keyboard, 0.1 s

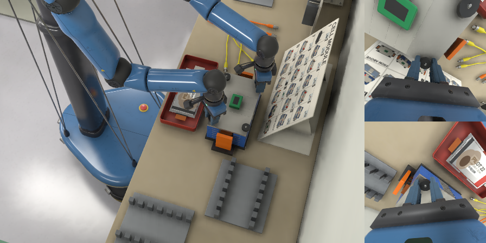R 79 1558 879, 0 100 0, -49 0 87, 26. L 254 1559 1010, 1 100 0, -5 0 100, 28. Base. Camera 1677, -1 87 48, 100 2 0

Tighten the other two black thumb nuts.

R> d1 e12 x26 L> e12 x28
